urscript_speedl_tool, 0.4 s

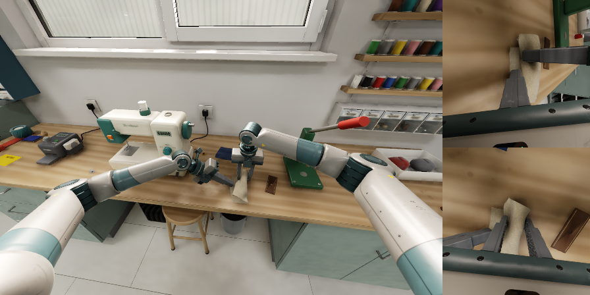R 109 560 501, 1 100 9, 99 0 -11, 39. L 43 569 470, 77 63 7, 63 -77 -7, 0. Base. Camera 587, 0 61 80, 100 0 0

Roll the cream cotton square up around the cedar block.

speedl(in_tool([0.002, 0.000, -0.018, 0.03, 0.01, 0.00]), a=5) # right
rq_move(178) # right
speedl(in_tool([0.006, 0.029, -0.035, 0.15, 0.00, 0.02]), a=5) # left
rq_move(227) # left
set_base([0.000, 0.000, 0.000])
